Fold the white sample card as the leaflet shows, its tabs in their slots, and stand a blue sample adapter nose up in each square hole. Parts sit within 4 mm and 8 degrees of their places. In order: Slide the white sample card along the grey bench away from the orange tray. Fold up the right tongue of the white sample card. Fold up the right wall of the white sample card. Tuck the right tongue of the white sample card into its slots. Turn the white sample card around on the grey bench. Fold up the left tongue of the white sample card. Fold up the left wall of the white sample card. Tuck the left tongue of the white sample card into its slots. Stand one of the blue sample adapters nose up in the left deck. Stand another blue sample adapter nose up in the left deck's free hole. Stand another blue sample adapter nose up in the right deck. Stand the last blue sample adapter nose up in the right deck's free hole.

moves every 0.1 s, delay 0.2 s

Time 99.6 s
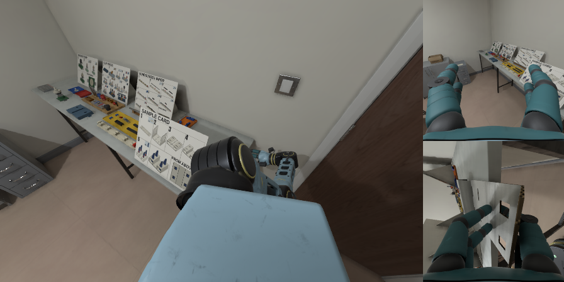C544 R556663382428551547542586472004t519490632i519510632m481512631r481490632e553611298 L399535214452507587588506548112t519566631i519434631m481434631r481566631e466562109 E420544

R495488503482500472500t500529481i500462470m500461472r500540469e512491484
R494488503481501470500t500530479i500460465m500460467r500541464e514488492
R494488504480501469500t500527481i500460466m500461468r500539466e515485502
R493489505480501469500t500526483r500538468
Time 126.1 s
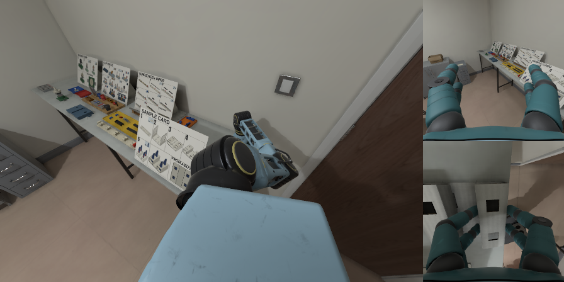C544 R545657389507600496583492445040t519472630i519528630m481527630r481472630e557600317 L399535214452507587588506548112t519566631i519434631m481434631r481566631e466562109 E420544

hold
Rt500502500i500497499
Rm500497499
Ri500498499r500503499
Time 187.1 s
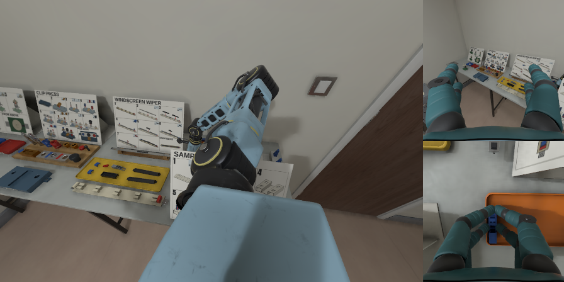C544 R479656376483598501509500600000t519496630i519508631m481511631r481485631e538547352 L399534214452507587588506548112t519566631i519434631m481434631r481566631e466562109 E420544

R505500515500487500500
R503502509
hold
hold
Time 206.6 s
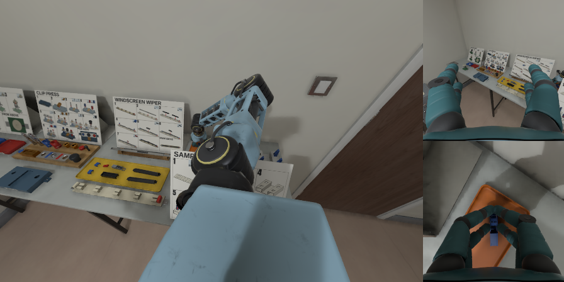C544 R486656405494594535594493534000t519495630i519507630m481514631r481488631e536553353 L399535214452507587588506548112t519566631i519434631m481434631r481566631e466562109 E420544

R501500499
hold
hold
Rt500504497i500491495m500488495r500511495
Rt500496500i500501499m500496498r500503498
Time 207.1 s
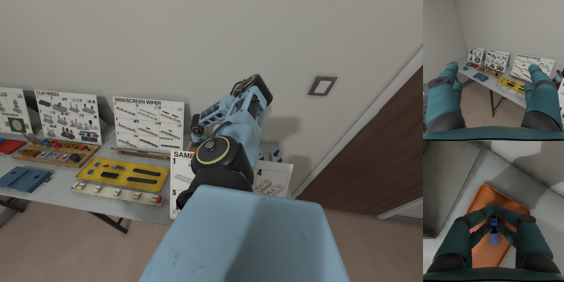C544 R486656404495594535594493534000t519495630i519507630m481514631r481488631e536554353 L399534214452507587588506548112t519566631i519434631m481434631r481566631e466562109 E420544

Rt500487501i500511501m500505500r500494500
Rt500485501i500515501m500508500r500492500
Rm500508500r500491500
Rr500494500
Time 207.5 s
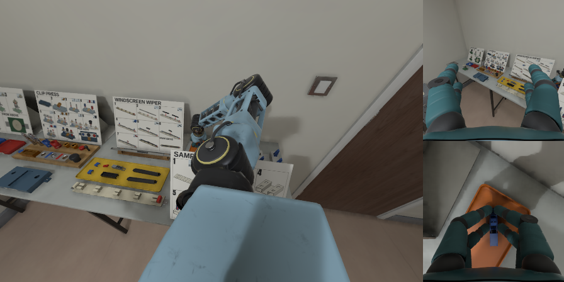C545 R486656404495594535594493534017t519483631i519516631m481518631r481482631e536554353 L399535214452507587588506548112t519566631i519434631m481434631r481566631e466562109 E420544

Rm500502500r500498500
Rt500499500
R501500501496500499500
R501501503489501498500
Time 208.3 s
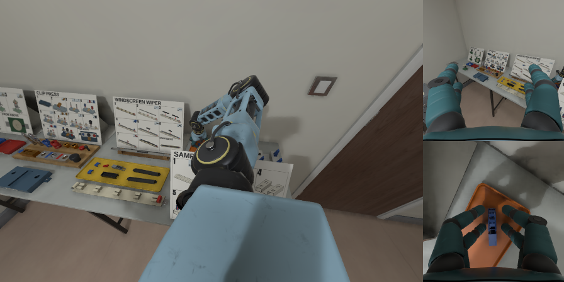C544 R486658406499599517594495534026t519479631i519521631m481522631r481479631e532555355 L399534214452507587588506548112t519566631i519434631m481434631r481566631e466562109 E420544

R498502503480500498500
R497500501487500499500
hold
hold
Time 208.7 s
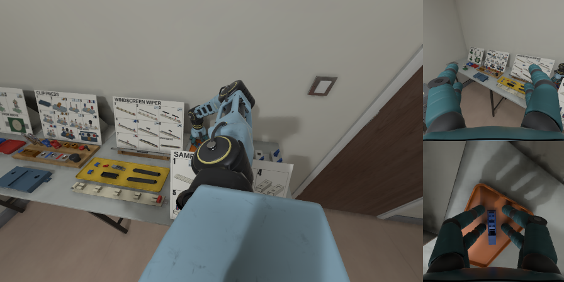C545 R486659406501600497594500534027t519479631i519521631m481522631r481479631e523560357 L399535214452508587588506548112t519566631i519434631m481434631r481566631e466562109 E420544

R501499499
hold
hold
Rt500505500i500496500m500495500r500504500
hold
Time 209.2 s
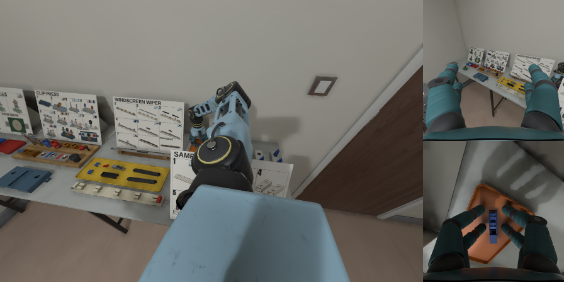C545 R485659406501600496594500534027t519479631i519521631m481522631r481479631e522560357 L399534214452507587588506548112t519566631i519434631m481434631r481566631e466562109 E420544

Rt500505500i500496500r500504500
Rt500505500i500496500m500495500r500504500
Rt500505500i500496500m500495500r500504500
Rt500505500i500496500m500495500r500504500
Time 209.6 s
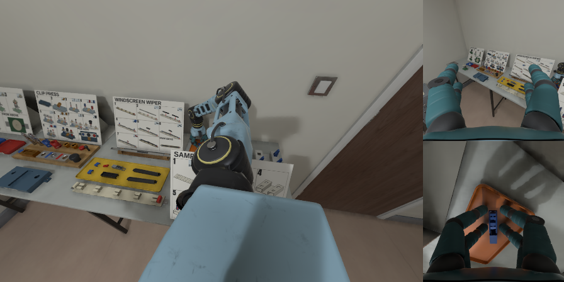C545 R485659406501600496594500534017t519484631i519517631m481517631r481483631e522560357 L399534214452507587588506548112t519566631i519434631m481434631r481566631e466562109 E420544

Rt500505500i500496500m500495500r500504500
Rt500505500i500496500m500500499r500499500
Rt500505500i500496500m500501500r500499500
Rt500505500i500496500
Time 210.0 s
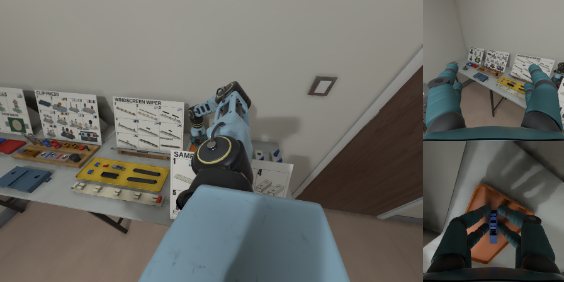C545 R485659406501600496594500534006t519491631i519513631m481514631r481485631e522560357 L399534214452507587588506548112t519566631i519434631m481434631r481566631e466562109 E420544

Rt500504500i500496500
Ri500496500
Ri500495500
Rt500505497i500493497m500491497r500508497
Rt500513493i500482490m500480491r500520491
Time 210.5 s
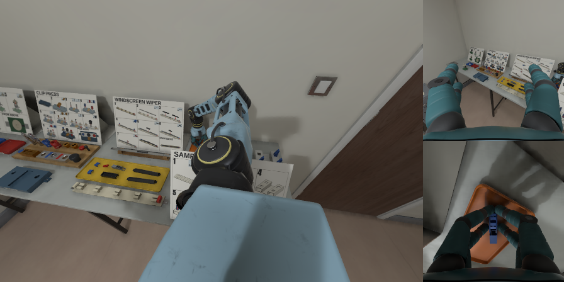C545 R485659406501600496594500534000t519495631i519508631m481514631r481485631e522560357 L399534214452507587588506548112t519566631i519434631m481434631r481566631e466562109 E420544

Rt500520488i500472482m500470483r500530484
Rt500520488i500471481m500470482r500530483
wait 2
R501492499
R502485499
R508475493
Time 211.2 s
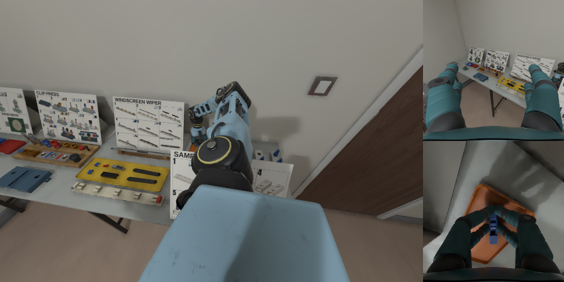C545 R485658406501600496594500534000t519497630i519507630m481512630r481487630e523560357 L399534214452507587588506548112t519566631i519434631m481434631r481566631e466562109 E420544

R517469487500502499500e534488492
R535472482500512492500e537487489
R551479481500525484500e531488489
R562484481501534478500
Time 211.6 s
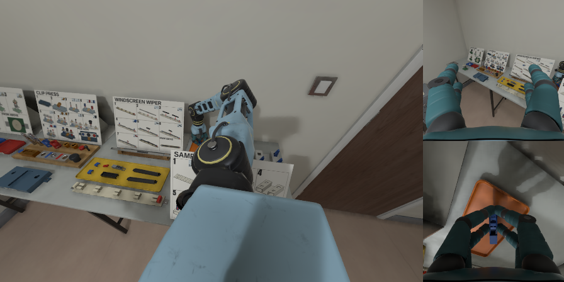C545 R488651404502600496594500533000t519497630i519507630m481512630r481487630e531556355 L399534214452507587588506547112t519566631i519434631m481434631r481566631e466562109 E420544

R567486482503539474500
R568485482506541473500
R568484482509541472500
R568483482512540471500e513487492
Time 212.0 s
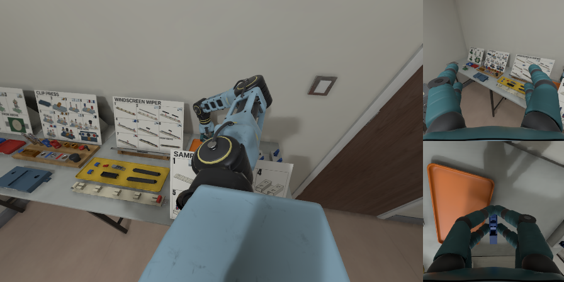C545 R507646399522597494598478500000t519497630i519507630m481512630r481487630e538552352 L399534214452507587588506548112t519566631i519434631m481434631r481566631e466562109 E420544

R567482482514539471500
R566481483517538471500
R564481483519536470500
R562481484522534470500
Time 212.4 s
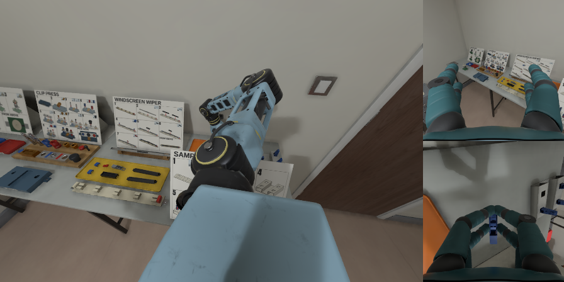C544 R528641394546588491578455457000t519497630i519507630m481512630r481487630e542547350 L399534214452507587588506548112t519566631i519434631m481434631r481566631e466562109 E420544

R560481484524532469500e502491497
R558481484526530470500
R557481485528529469500
R554481485530526469500
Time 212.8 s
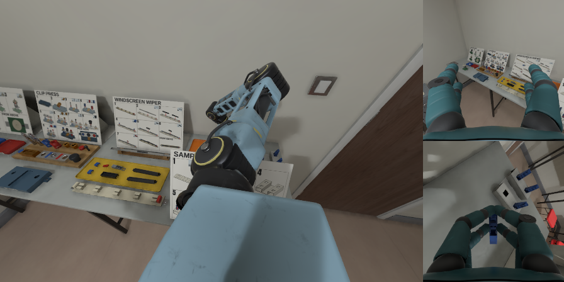C544 R548635389568572489540450423000t519497630i519507630m481512630r481487630e544544348 L399534214452507587588506548112t519566631i519434631m481434631r481566631e466562109 E420544

R551481486532524469500
R548481486534521469500e495500503
R544481487533518470500e495502503
R532486490525512478500
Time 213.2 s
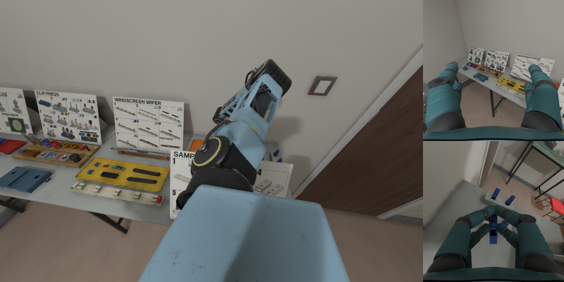C544 R566628384587548487498476403000t519497630i519507630m481512630r481487630e542543349 L399534214452507587588506548112t519566631i519434631m481434631r481566631e466562109 E420544

R519491494515507487500
hold
hold
hold
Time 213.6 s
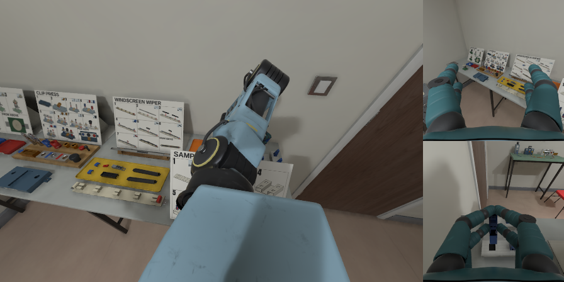C544 R574624382593535486486499401000t519497630i519507630m481512630r481487630e541543349 L399534214452507587588506548112t519566631i519434631m481434631r481566631e466562109 E420544

hold
R502514499500499504500
R503528499501498507500
R503537498501498510500
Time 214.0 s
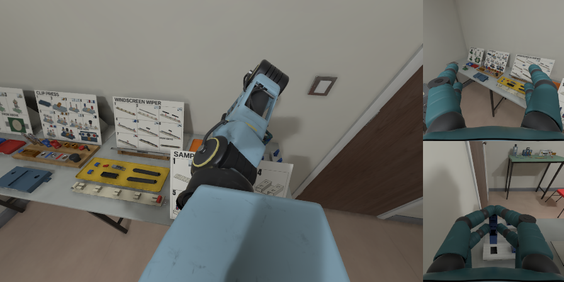C544 R575625382593534486485500401000t519497630i519507630m481512630r481487630e541543349 L399534214452507587588506548112t519566631i519434631m481434631r481566631e466562109 E420544

R503537499502498510500
R502529499
R501520499
R500513499
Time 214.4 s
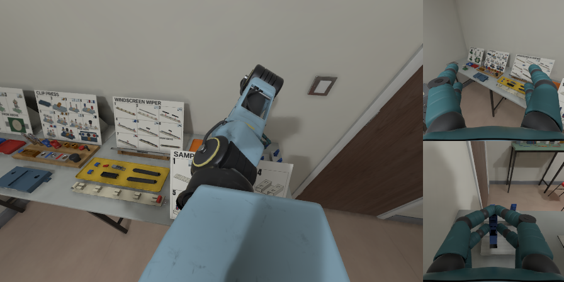C545 R576637382589543488487500401000t519497630i519507630m481512630r481487630e539547351 L399534214452507587588506547112t519566631i519434631m481434631r481566631e466562109 E420544

R500509499500500499500
R500505499499500496500
R500502499499500493500
R498501500499500489500
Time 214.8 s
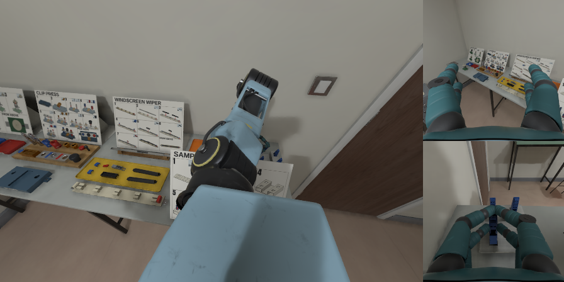C544 R575640382590542488487500401000t519497630i519507630m481512630r481487630e537549353 L399534214452507587588506548112t519566631i519434631m481434631r481566631e466562109 E420544

R495500500498500486500
R492501500498500483500
R491503501498500482500
R491506501498500483500
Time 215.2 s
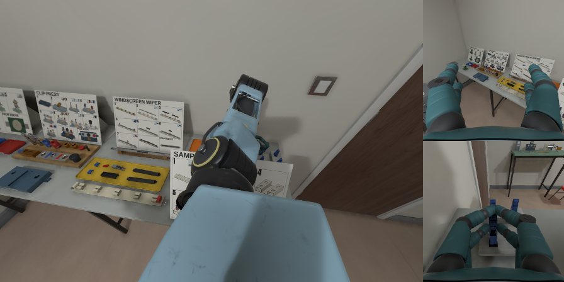C544 R574640382595528487487500401000t519497630i519507630m481512630r481487630e531555355 L399534214452507587588506548112t519566631i519434631m481434631r481566631e466562109 E420544

R492509500498500485500
R493512500498500488500
R494513499499499491500
R496513499499499493500e485526497
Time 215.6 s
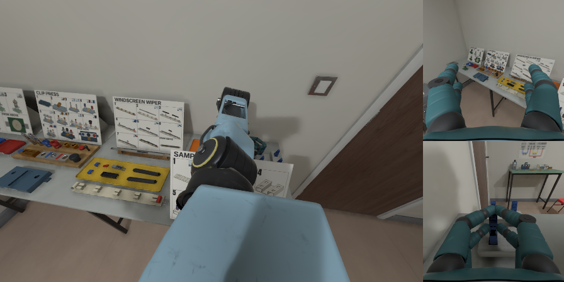C545 R572643382598512487487500401000t519497630i519507630m481512630r481487630e521565357 L399534214452508587588506548112t519566631i519434631m481434631r481566631e466562109 E420544

R498512499e490522497
R500510499500500497500
R501507499
R500504499
